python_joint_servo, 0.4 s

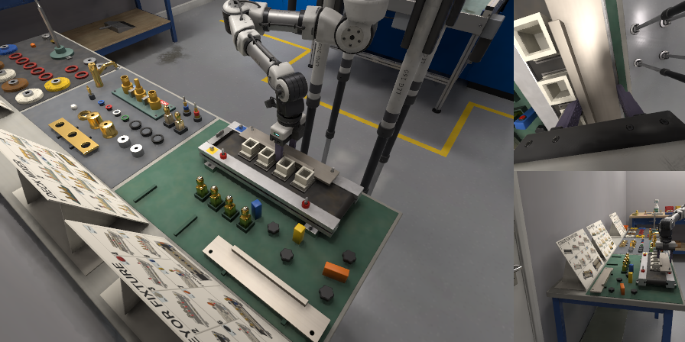R joints 75 91 -102 143 81 -83 159, 531 -23 80, 0 0 -100, -100 3 0, 59. Torso joints 682. Base. Camera 1120 323 715, -54 -42 -73, -61 79 0
arm.servo_j([1.315, 1.580, -1.776, 2.488, 1.415, -1.440, 2.780])
arm.gripper.move(0.059)
torso.move(0.682)
base.move(0.000, 0.000, 0.000)

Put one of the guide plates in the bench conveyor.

arm.servo_j([1.317, 1.580, -1.776, 2.491, 1.414, -1.440, 2.781])
arm.gripper.move(0.070)
